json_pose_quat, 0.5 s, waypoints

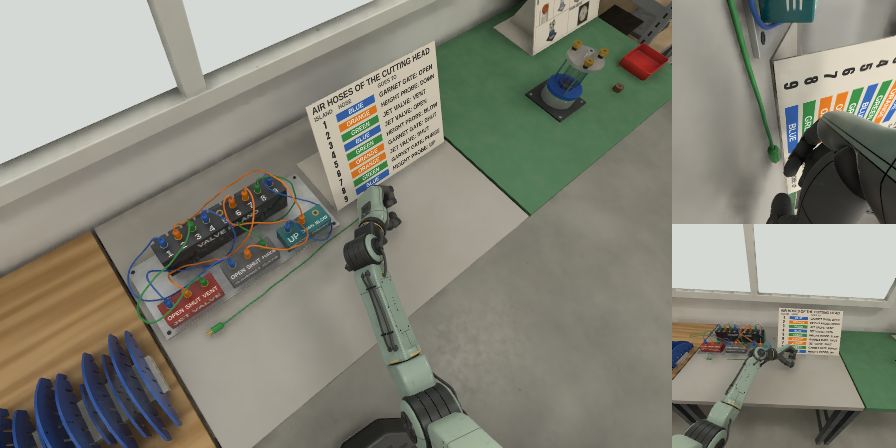R 733 -288 27, -5 -82 -57, 99 -11 8, 11, tips 22 35 129, 23 78 131, 8 52 90, -13 48 80. Base. Camera 384 187 948, 36 -30 -88, -52 -85 7
{"arm": {"position": [0.733, -0.288, 0.027], "rotation": [0.334, 0.674, 0.577, -0.320], "gripper": 0.011, "thumb": [0.022, 0.035, 0.129], "index": [0.023, 0.078, 0.131], "middle": [0.008, 0.052, 0.090], "ring": [-0.013, 0.048, 0.080]}, "base": [0.000, 0.000, 0.000]}

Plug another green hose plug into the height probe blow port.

{"arm": {"position": [0.749, -0.288, 0.039], "rotation": [0.362, 0.615, 0.638, -0.288], "thumb": [0.022, 0.034, 0.129], "index": [0.024, 0.077, 0.131], "middle": [0.008, 0.052, 0.089]}}
